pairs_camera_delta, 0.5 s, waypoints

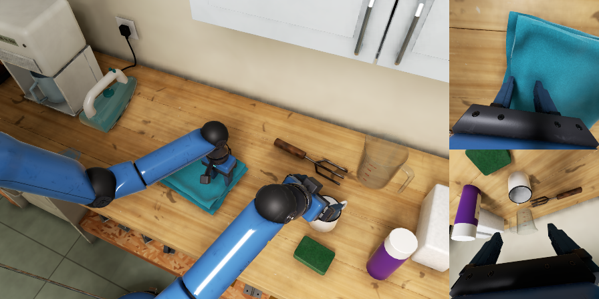R 221 105 848, 57 2 82, -66 -59 47, 94. L -9 88 1137, 8 57 82, -84 -41 36, 42. Camera 1001, -6 -58 -81

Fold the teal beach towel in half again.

R: position x=+0 y=+0 z=+0 | L: position x=+0 y=+2 z=+3 rotation rx=+0.0 ry=+0.0 rz=+0.0
